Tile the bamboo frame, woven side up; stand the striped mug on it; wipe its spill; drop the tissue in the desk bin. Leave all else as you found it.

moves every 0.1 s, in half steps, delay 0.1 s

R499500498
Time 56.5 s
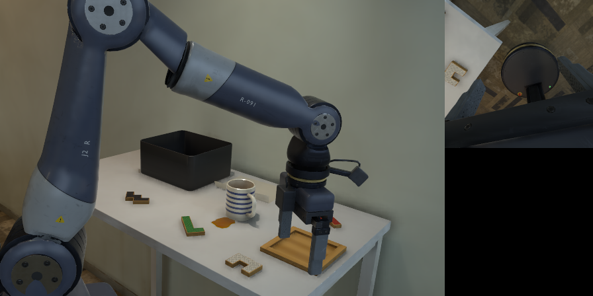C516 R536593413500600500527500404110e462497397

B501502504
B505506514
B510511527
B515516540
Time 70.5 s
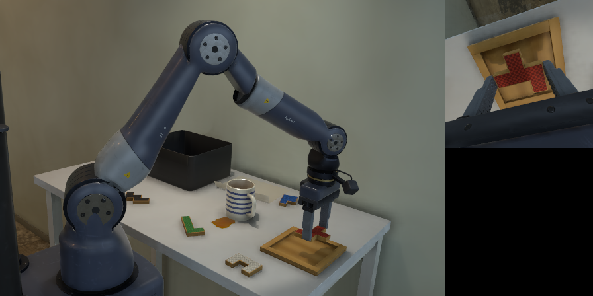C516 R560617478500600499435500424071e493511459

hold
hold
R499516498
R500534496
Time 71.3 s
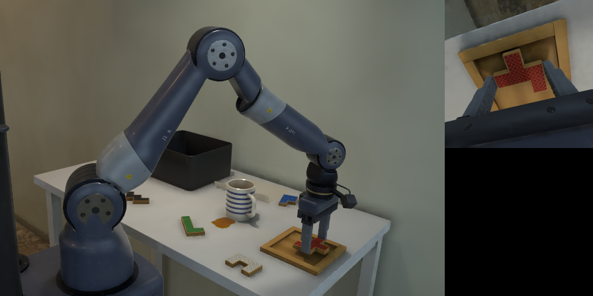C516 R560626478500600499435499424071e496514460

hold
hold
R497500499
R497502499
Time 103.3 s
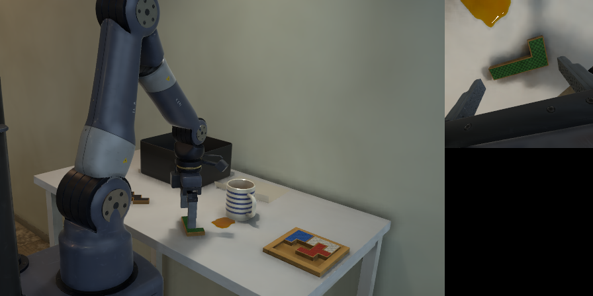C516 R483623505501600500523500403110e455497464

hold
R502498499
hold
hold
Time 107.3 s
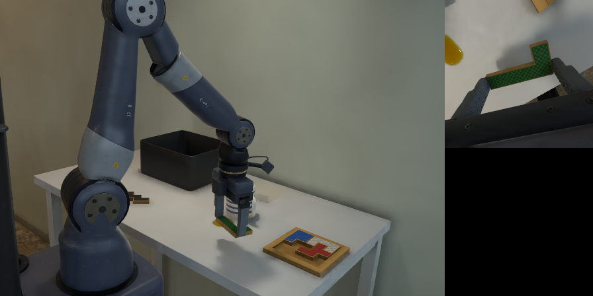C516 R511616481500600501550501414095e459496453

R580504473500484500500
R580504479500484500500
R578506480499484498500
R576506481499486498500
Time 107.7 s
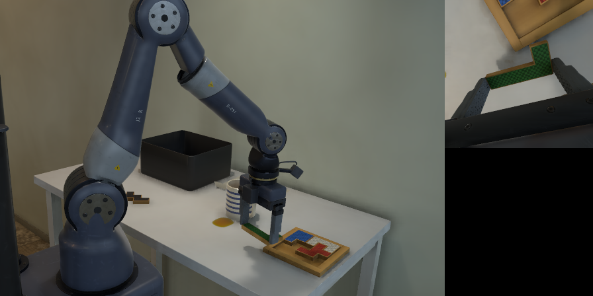C516 R528617475500600501561501420095e470499454

R578504480499486498500
R577506482500484500500
R570514486500484500500
R557520487499484498500
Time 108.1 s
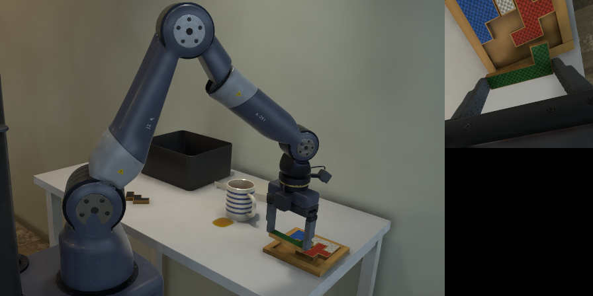C516 R545619471499600501570501428095e482504455

R534526492499486498500
R514526496500490500500
R502516499
R499504498501498497500
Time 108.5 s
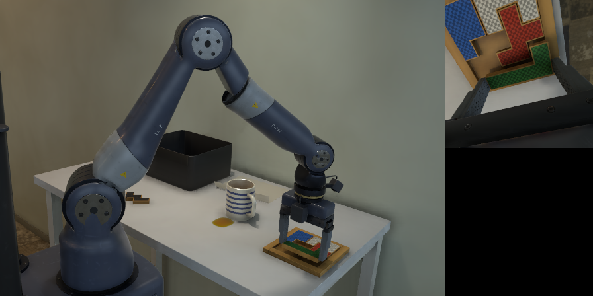C516 R552624469499600500576500435095e490509455

hold
R498498501500500500500
hold
R500500500
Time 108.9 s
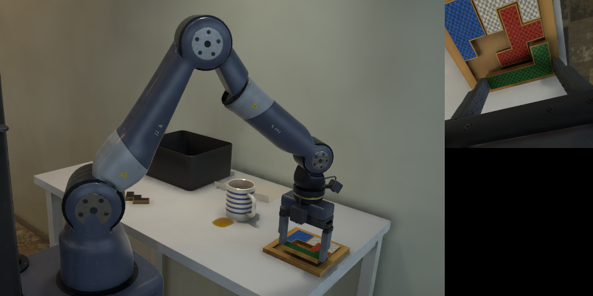C516 R552625469500600500576500435095e490509455

hold
hold
R498502501
R498504501
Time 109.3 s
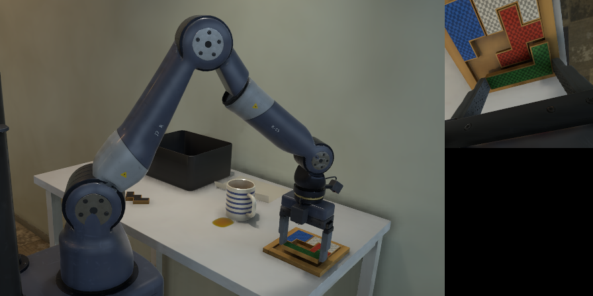C516 R552625469500600500576500435095e491509455

hold
hold
hold
R500500500
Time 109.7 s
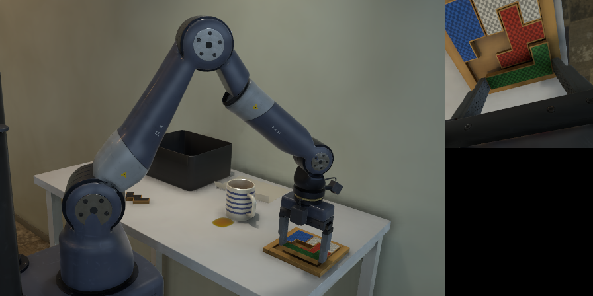C516 R552625470500600500576500435095e491509455

hold
R499500498
R499502498
hold
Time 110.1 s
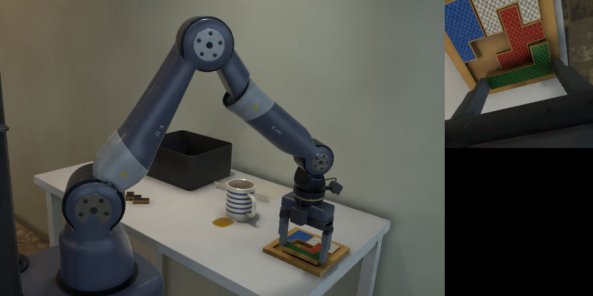C516 R552626470500600500576500435095e491509455

R498502501
R498502501
R497504499
R499502498
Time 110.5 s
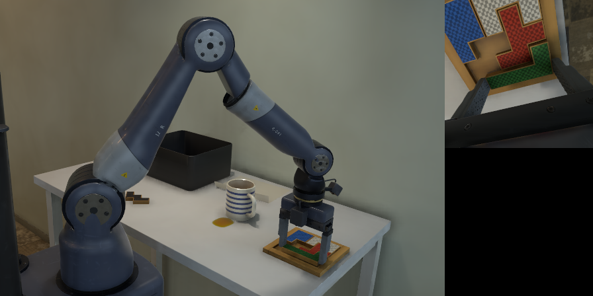C516 R552626470500600500576500435095e492510455

R499502498
R500502500
R500504500
R500504500
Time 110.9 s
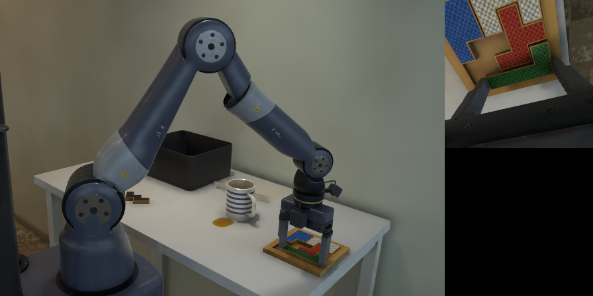C516 R552627470500600500576500435095e492510455

hold
R497500499
hold
hold
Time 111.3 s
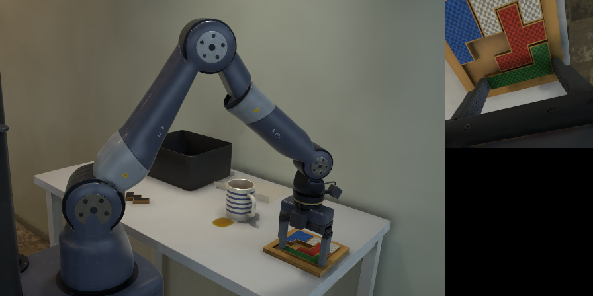C516 R551628470500600500576500435095e492510456

hold
hold
hold
hold
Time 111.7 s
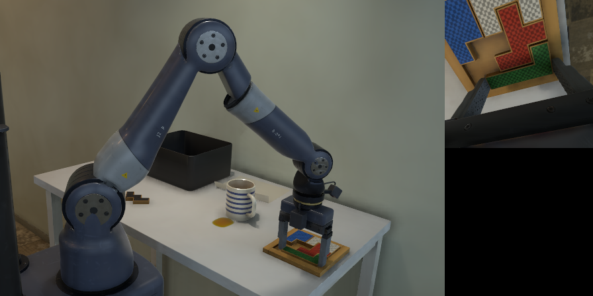C516 R551628470500600500576500435095e492510456

hold
R497500499500500500514
R497500499500500500509
hold
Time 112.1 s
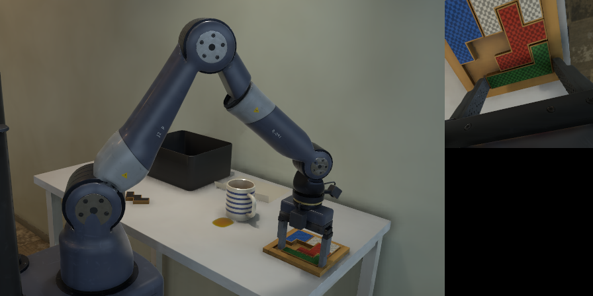C516 R551628469500600500576500435102e492510456

R500498500
hold
hold
hold
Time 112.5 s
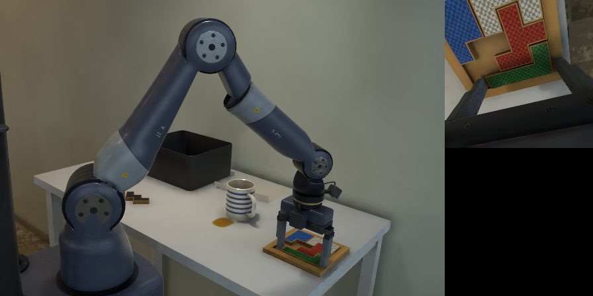C516 R551628470500600500576500435104e492510456

R500482500
R498462501
R486444508500496500500
R471440519500490500500
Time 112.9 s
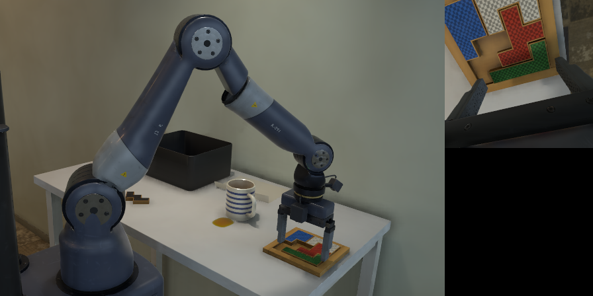C516 R551623470500600500576500435104e490509455

R445454534500486500500
R424476547500484500496
R415490556500484500500
R415496556501484502496
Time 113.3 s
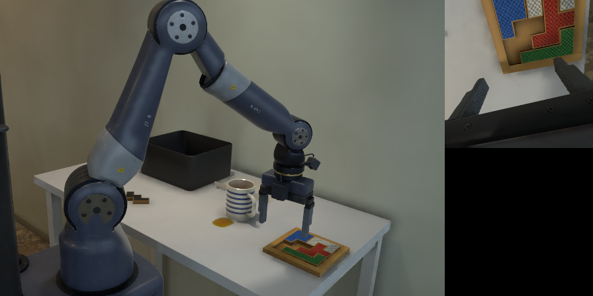C516 R539614478501600500583499444100e478502456

R412500559501484502500
R414500558500484500496
R413500561500482500500
R415498560501484502496
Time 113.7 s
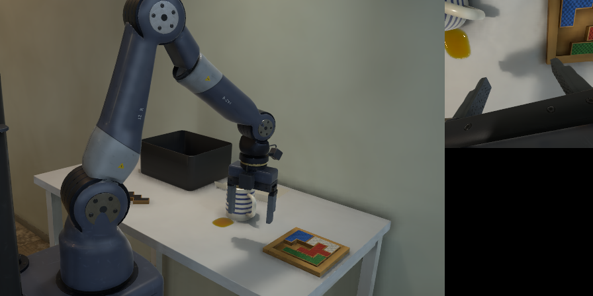C516 R520614492501600500589499454092e467499459

R416500557501484502500
R415500556503484501496
R413500556503484501500
R415500556501484502496
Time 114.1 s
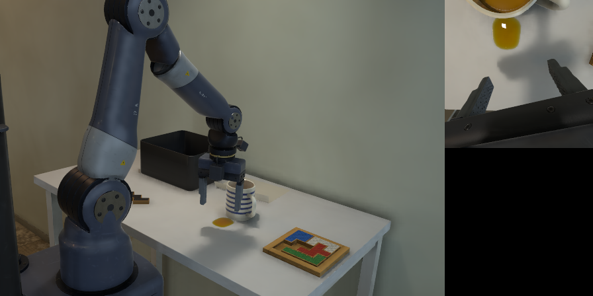C516 R501614504501600500594499466084e459497461

R414500558501482502500
R417500559501482502496
R415502560501484502500
R417502559501484502496
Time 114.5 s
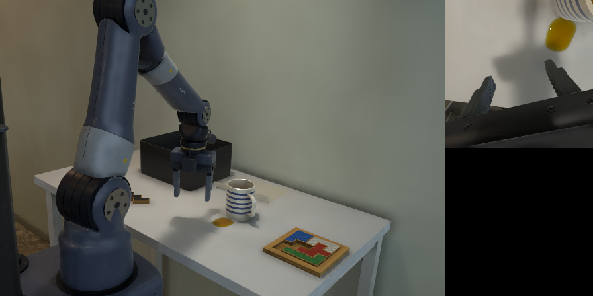C516 R483614517500600500598500478076e453497464

R414502558503484501500
R414502558503484501496
R412500559501484502500
R414500558501484502496
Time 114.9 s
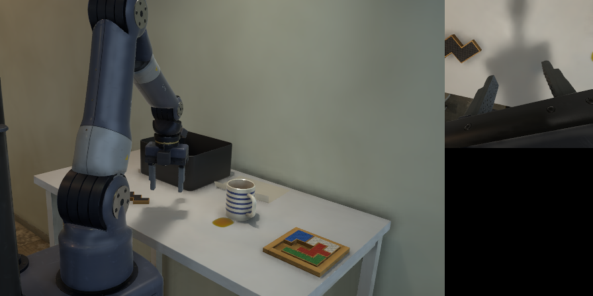C516 R464615530501600500600499490068e449498470

R416502557501482502500
R418504557501482502500
R426516551501484502500
R442528542501484502500
